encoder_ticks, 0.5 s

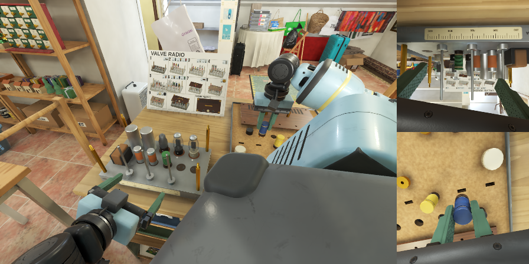R joints -44 61 83 117 86 -103 63, 237 -598 957, 1 0 -100, 91 42 1, 26. L joints 107 14 -99 117 -157 40 -129, 411 -170 955, 33 -83 -45, 94 26 20, 110. Torso joints 411. Base. Head -55 40. Camera 160 -70 1327, 44 -63 -64, -82 -57 0
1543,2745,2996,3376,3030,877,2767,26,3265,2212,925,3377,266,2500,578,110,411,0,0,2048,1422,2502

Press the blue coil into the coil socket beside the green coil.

1547,2850,3138,3360,3125,747,2862,19,3273,2212,928,3380,271,2503,578,110,408,0,0,2048,1423,2502
